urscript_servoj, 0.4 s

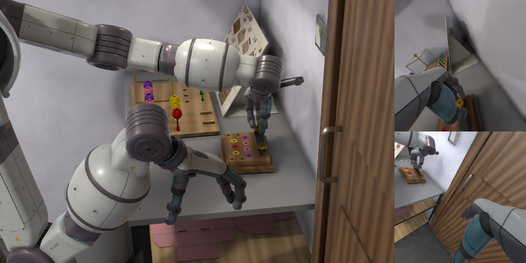R joints 16 1 38 141 21 -114 -24, 419 -407 257, 0 0 -100, 100 0 0, 119, tips 21 -13 152, 30 130 154, 6 130 155. L joints 71 7 -65 46 23 -99 116, 857 118 84, 1 -2 -100, -15 -99 2, 25, tips 21 -35 153, 34 -81 155, 9 -81 154. Torso joints 553. Base. Camera -42 -1424 1068, 36 80 -49, 90 -42 -3
servoj([0.2879, 0.0215, 0.6647, 2.4542, 0.3714, -1.9957, -0.4256]) # right
rq_move(0) # right
set_thumb([0.021, -0.013, 0.152]) # right
set_index([0.030, 0.130, 0.154]) # right
set_middle([0.006, 0.130, 0.155]) # right
servoj([1.2365, 0.1154, -1.1410, 0.7943, 0.3939, -1.7204, 2.0193]) # left
rq_move(201) # left
set_thumb([0.021, -0.035, 0.153]) # left
set_index([0.034, -0.081, 0.155]) # left
set_middle([0.009, -0.081, 0.154]) # left
set_torso([0.553])
set_base([0.000, 0.000, 0.0000])

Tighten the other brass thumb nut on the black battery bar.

servoj([0.2881, 0.0211, 0.6670, 2.4522, 0.3738, -1.9951, -0.4263]) # right
servoj([1.2394, 0.1016, -1.1410, 0.7693, 0.3885, -1.7289, 2.0321]) # left
set_base([0.000, 0.000, 0.0002])
